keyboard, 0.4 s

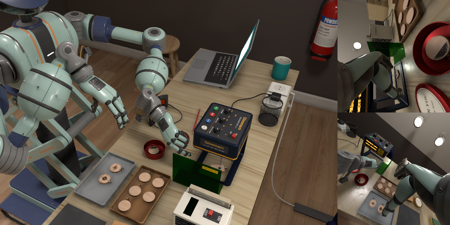R -179 614 735, 0 100 0, 89 0 -45, 96, tips 15 -12 123, 21 106 124, 4 106 125, -13 107 122. L 66 805 797, 75 66 4, -10 5 99, 47, tips 15 -5 122, 15 -90 123, 7 -44 74, -10 -41 66. Camera 862, 0 63 77, 100 0 0

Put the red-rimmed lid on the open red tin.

L> a8 r3 w21 k6 q12 j10 z22 thumb 0 13 -1 index 0 -13 -1
